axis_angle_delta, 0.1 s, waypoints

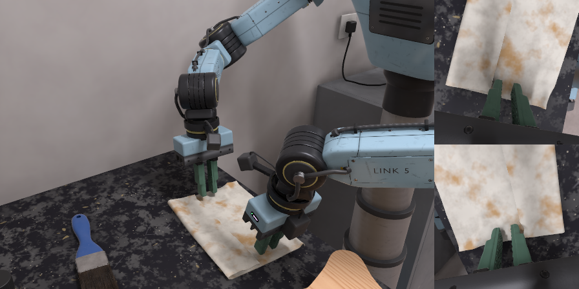R 455 -143 905, 1 14 -99, 99 -11 0, 15. L 471 58 908, -2 -30 -95, -100 5 0, 15. Camera 855 443 1379, -52 -72 -46, -81 59 0

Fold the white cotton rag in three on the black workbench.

right position: -3.0 0.1 3.5; rotation: 0.88 -0.15 0.45 1.0; gripper: 2.2
left position: -3.1 0.3 3.5; rotation: 0.04 0.13 0.99 1.0; gripper: 2.1
